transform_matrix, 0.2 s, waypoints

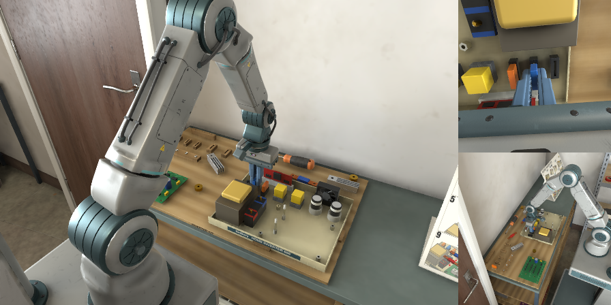R 527 -6 51, 0 0 -100, -6 100 0, 8. Base. Camera -158 -390 702, 67 47 -57, 56 -83 -2
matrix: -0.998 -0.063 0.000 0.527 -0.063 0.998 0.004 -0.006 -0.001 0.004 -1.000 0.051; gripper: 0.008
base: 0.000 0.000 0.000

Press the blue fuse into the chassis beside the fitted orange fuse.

matrix: -0.998 -0.062 -0.001 0.528 -0.062 0.998 0.002 -0.006 0.001 0.002 -1.000 0.041; gripper: 0.000
